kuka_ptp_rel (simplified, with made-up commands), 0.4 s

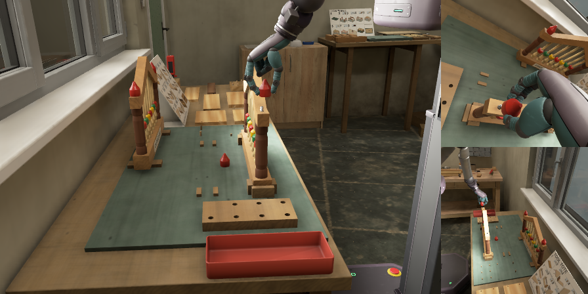R joints 25 55 36 127 49 -46 -42, 444 27 300, -8 2 -100, 94 -32 -9, 23, tips 15 28 124, 23 65 125, 6 66 125, -10 43 56, -22 42 51. Torso joints 928. Base. Camera 583 987 510, -2 -94 -35, -100 3 -3

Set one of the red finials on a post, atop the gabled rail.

PTP_REL {A1 0.54, A2 2.23, A3 -0.58, A4 -0.85, A5 -4.28, A6 0.25, A7 -0.87}
GRIP(7.7)
